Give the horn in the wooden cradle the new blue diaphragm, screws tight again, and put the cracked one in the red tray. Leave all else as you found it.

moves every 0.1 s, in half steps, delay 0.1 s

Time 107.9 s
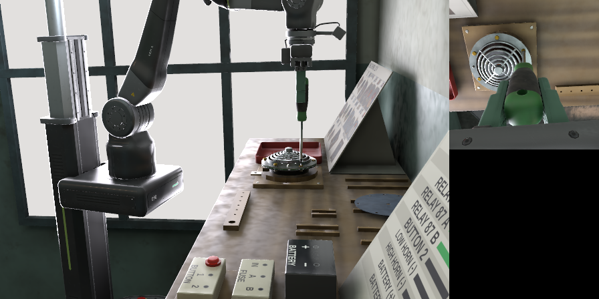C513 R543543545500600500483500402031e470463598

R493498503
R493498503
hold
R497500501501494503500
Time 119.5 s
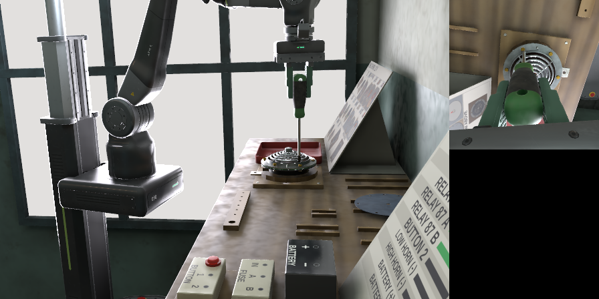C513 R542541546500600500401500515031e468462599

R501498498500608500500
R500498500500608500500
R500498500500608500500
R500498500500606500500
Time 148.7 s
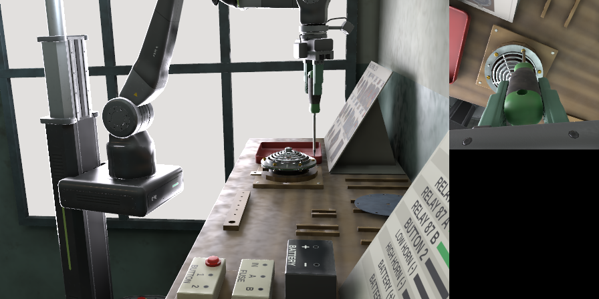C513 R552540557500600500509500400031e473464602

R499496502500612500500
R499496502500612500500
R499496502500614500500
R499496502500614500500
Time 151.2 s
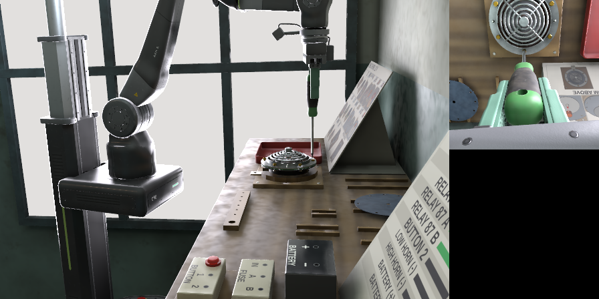C513 R553543557500600500503500600031e474464602

R498508503500396500500
R496508502502392501500
R495508504502390501500
R495508504502390501500
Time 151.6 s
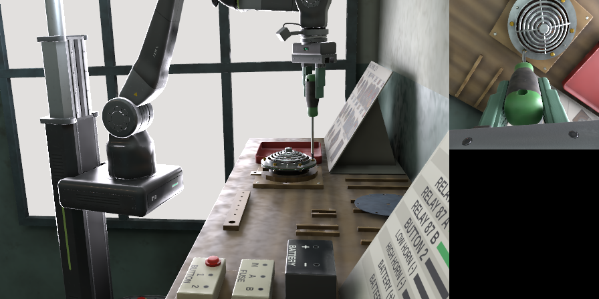C513 R553543557500600500431500573031e474464602

R495508504502392501500
R493506503502392501500
R494506501502390501500
R494506501501390503500
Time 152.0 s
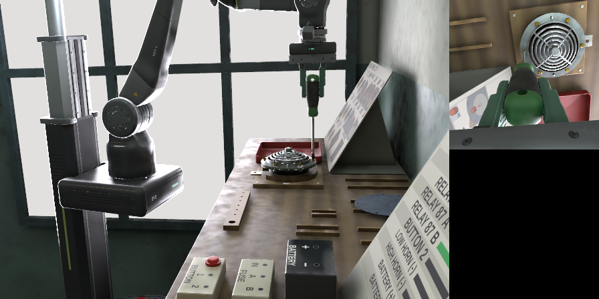C513 R552543557501600499400501499031e473464603

R494506501501392503500
R494506501501392503500
R493506500501390503500
R494506498501390503500
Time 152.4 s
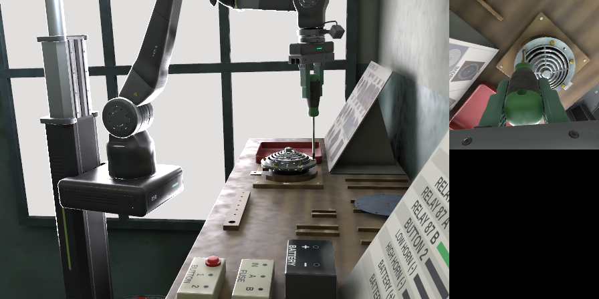C513 R552543558501600499434500425031e472463602

R494506498501392503500
R494506498499392504500
R497506498498392503500
R497506498498392503500
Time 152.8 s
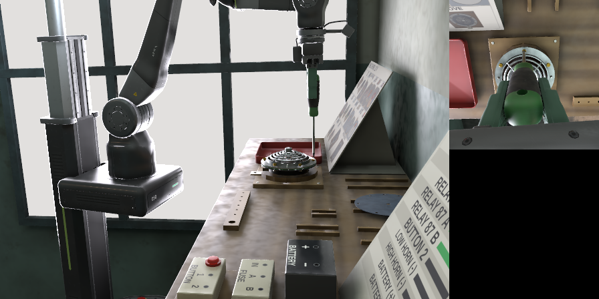C513 R552542557502600500510500401031e473463602

R498506496499390502500
R498506496499390502500
R499506497499392502500
R499506497497392501500
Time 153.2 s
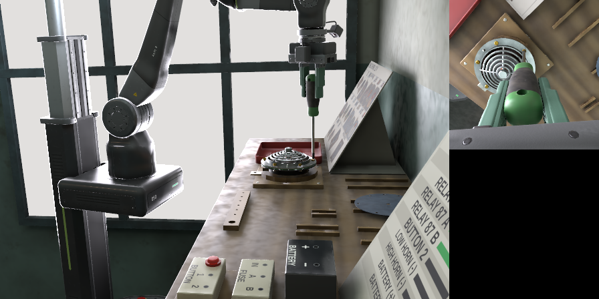C513 R552542557501600501580500440031e473464602

R498506499497392501500
R498506499497392501500
R498506499497390501500
R498506499497390501500
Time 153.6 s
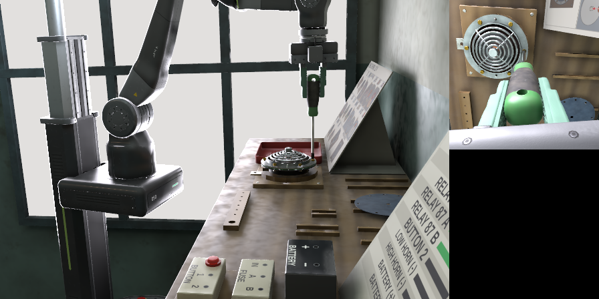C513 R552542557501600501598499519031e474464602

R500506500497392501500
R500504500497400501500
R500498500500436500500
R497490501500484500500
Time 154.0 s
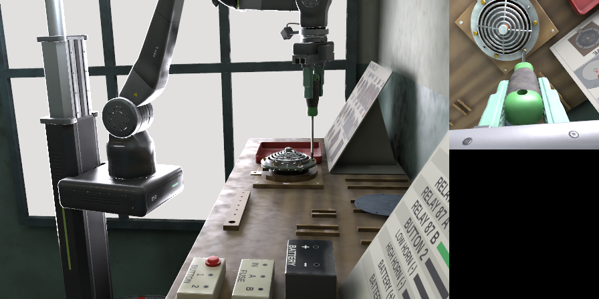C513 R552542557500600501559500581031e474464602

R497488501498542499500
R496490499498586499500
R496496499500604500500
R494500498500608500500
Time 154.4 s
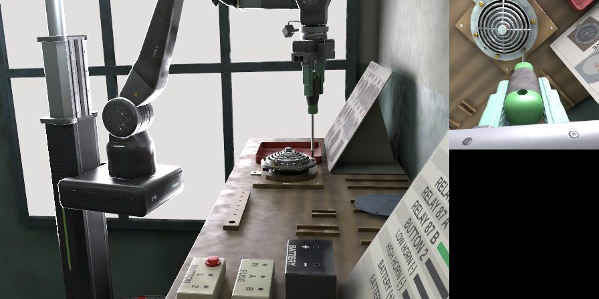C513 R552541556500600500586500551031e473464602

R494498501500608500500
R494496501500606500500
R494498501500606500500
R494498501500608500500
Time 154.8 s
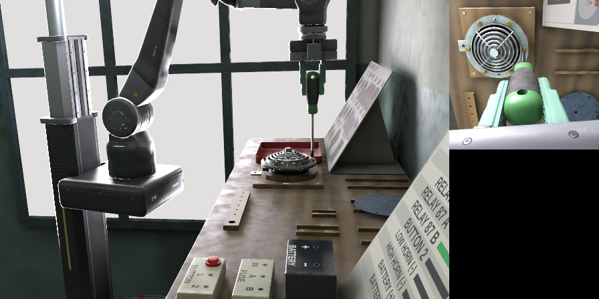C513 R551541556500600500596500472031e473464602

R496498502500608500500
R496498502500608500500
R497500505500608500500
R497500505500608500500
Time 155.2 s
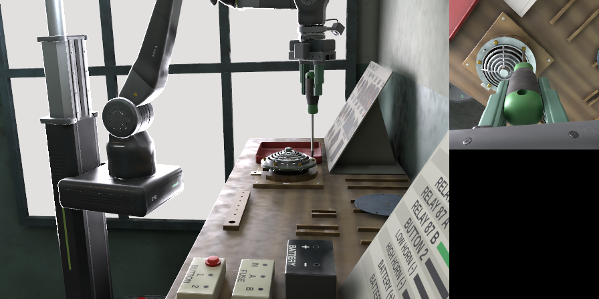C513 R551541557500600499544499410031e472463602

R498498503500606500500
R498498503501606498500
R499498504501608498500
R501498503500608500500
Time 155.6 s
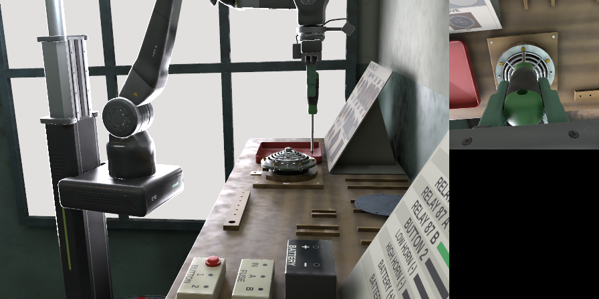C513 R551541557500600500464500407031e472463603

R501498503500608500500
R501498503500608500500
R501498503500606500500
R502498501500606500500
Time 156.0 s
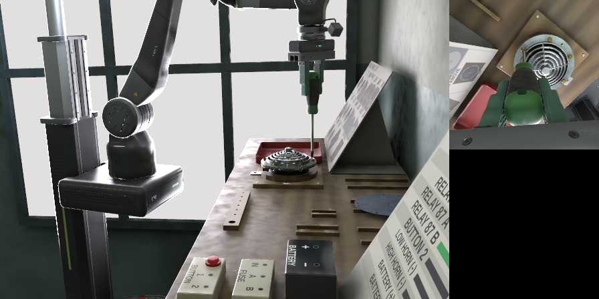C513 R552541558500600500407499464031e473464603

R502498501501608498500
R501498503501608498500
R499498502500608500500
R500498500500608500500
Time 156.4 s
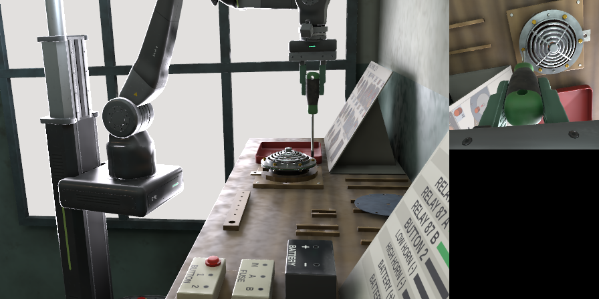C513 R552541558500600501410500544031e473464602

R501498498500608500500
R499498497500608500500
R499498497500606500500
R499500497500600500500
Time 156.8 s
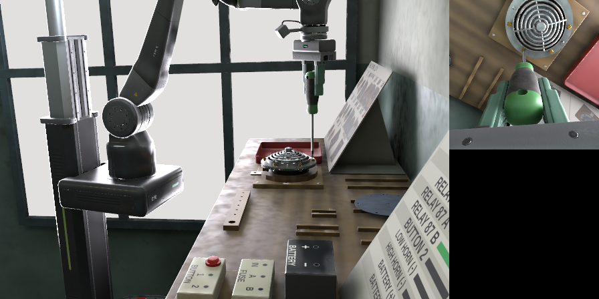C513 R553541557500600501472499596031e474464602

R498508499499562502500
R497514501499514502500
R498510503498458499500
R498506503500412500500
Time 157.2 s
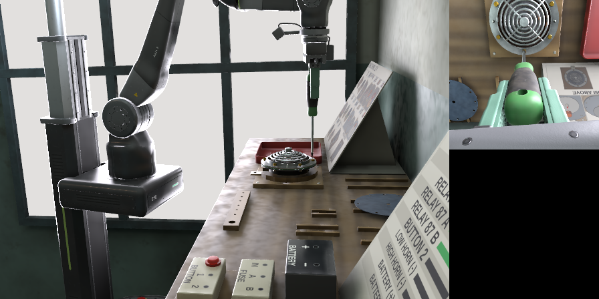C513 R553542557500600500503500600031e474464602

R498506503500394500500
R498506503500390500500
R497506505500390500500
R495506504502390501500
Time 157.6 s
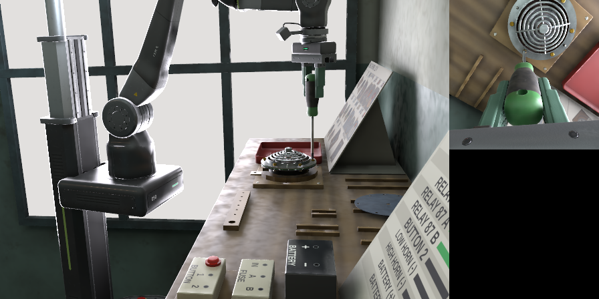C513 R552542557500600499431501573031e474464602

R495506504502390501500
R494506501502398501500
R494506501502436501500
hold
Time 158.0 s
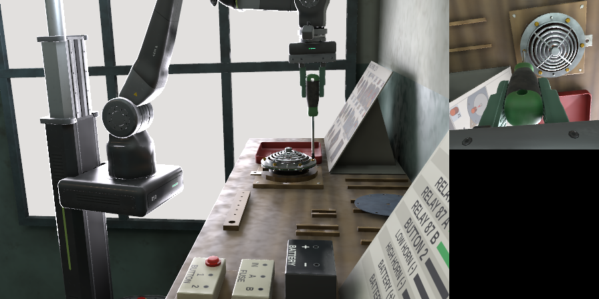C513 R552542557501600499400501506031e473464602

hold
R498506503501498503500
R496506502501490503500
R494506501501452503500
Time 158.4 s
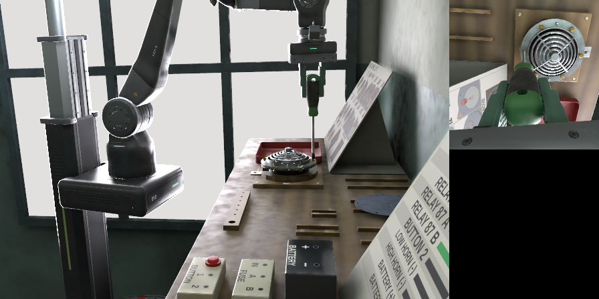C513 R552542557501600499400501501031e473464603

R494506501501412503500
R493506500501396503500
R493506500501392503500
R493506500501390503500
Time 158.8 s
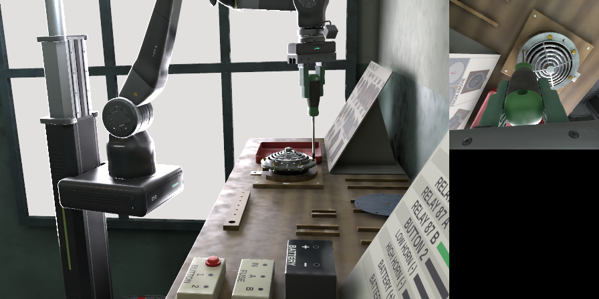C513 R552542557502600499419501441031e472463602

R494506498499390504500
R494506498499390504500
R494506498499390504500
R494506498498390503500
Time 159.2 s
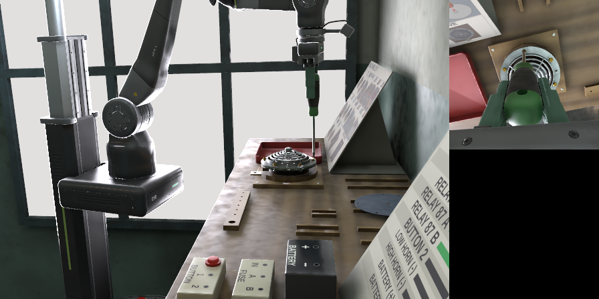C513 R552542557502600500490500401031e472463602

R496506499498390503500
R497506498498390503500
R497506498498390503500
R497506498498392503500
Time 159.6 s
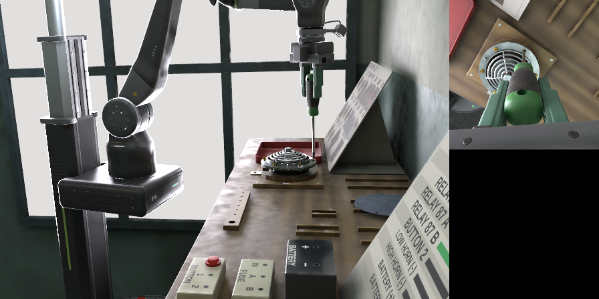C513 R552542557502600501566499425031e473464602

R497506498498392503500
R498504499498390503500
R498504499499390502500
R498504499497390501500
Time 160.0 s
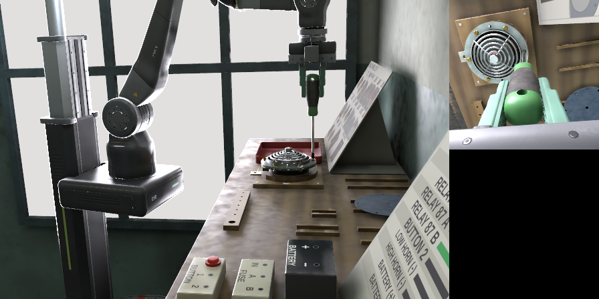C513 R552542557501600501600499498031e473464602

R500506500497390501500
R500506500497390501500
R499506502499398502500
R499506502500436500500
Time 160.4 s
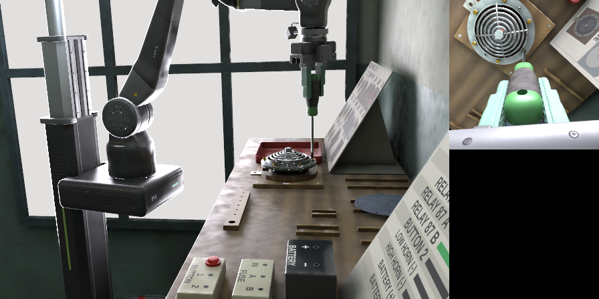C513 R552542557500600501570499572031e474464602

hold
R497506501500496500500
hold
R497504501
R500496500
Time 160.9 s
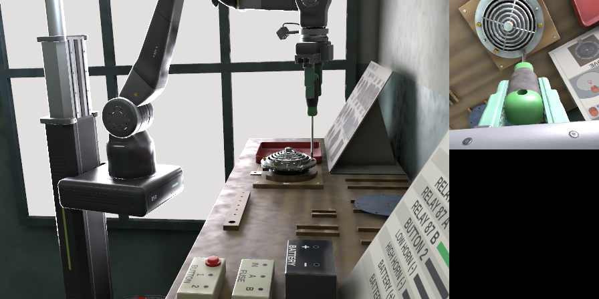C513 R552542557500600501555499583031e474464602

R500490500500506500500
R496488499500546500500
R494490498500586500500
R496494499500604500500
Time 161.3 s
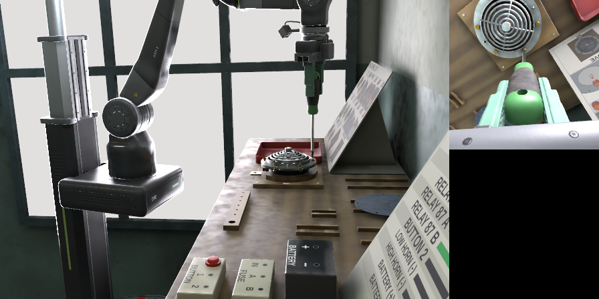C513 R552541556500600501574500567031e473464602

R496496499500608500500
R494496501499608502500
R494496501499606502500
R496498502500606500500
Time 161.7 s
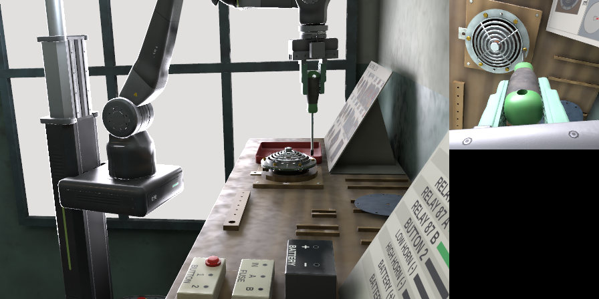C513 R552540556500600500600500491031e473464602

R496498502500608500500
R496496502500608500500
R496496502500608500500
R496496502500608500500
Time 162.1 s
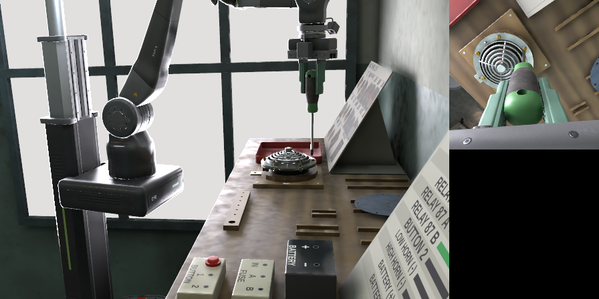C513 R551540557500600500561500421031e473463602

R498496503500606500500
R497496505500606500500
R497496505500608500500
R498496503500608500500
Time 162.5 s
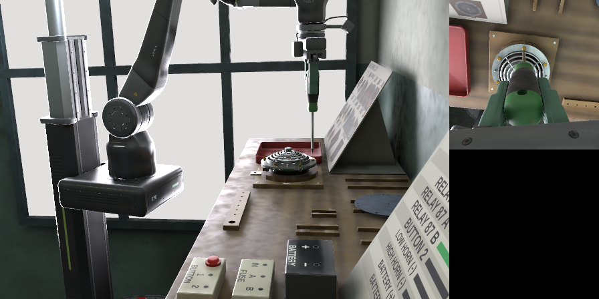C513 R551539557500600500483500401031e472463602

R501496503500608500500
R501496503500608500500
R499496504500608500500
R501498503500606500500
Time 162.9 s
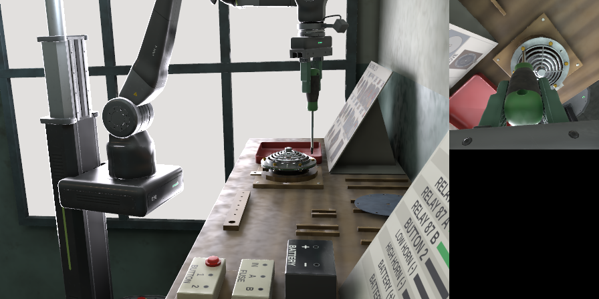C513 R551539558500600500416500446031e472463603

R502498501500606500500
R502498501500608500500
R500496500500608500500
R500496500498608499500
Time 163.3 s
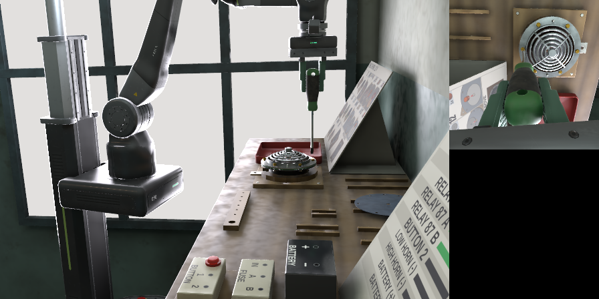C513 R552539558499600500403499525031e473463603

R498496499498608499500
R497496498500608500500
R495496497500608500500
R494496498500606500500
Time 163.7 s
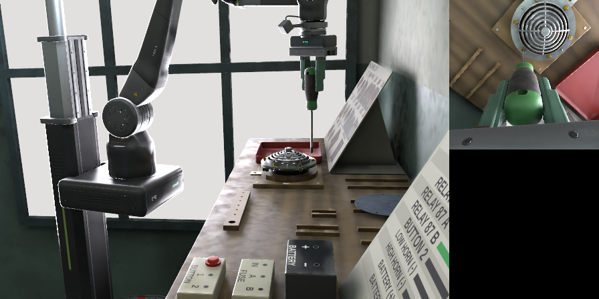C513 R552538557500600500454500589031e473463602

R494496501500600500500
R494496501500562500500
R497498501500520500500
hold
